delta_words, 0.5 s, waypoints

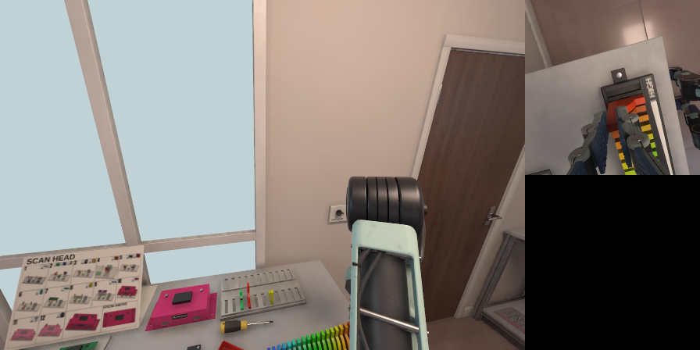R 325 649 448, 0 100 0, 18 0 -98, 13. Base. Camera 757, 0 28 96, 100 0 0

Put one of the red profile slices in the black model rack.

R left 1 down 2 near 1 tipaway 0 close 5
